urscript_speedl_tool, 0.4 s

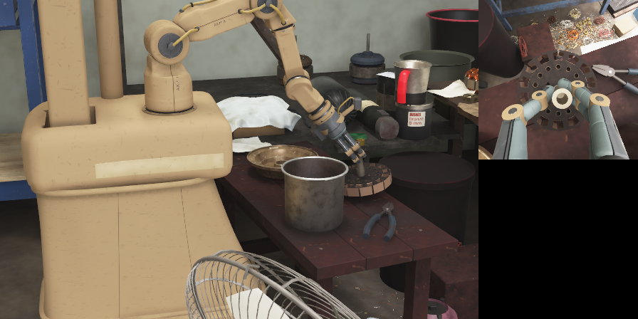R 272 608 1758, 64 77 1, 3 -1 -100, 5, tips 0 -10 121, 10 6 122, -10 12 123. Camera 1132, -1 33 94, 100 2 0

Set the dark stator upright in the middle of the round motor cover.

speedl(in_tool([0.004, 0.000, -0.006, 0.00, 0.00, 0.00]), a=5)
rq_move(255)
set_thumb([0.000, 0.000, 0.000])
set_index([0.000, 0.002, 0.003])
set_middle([0.000, -0.001, -0.002])
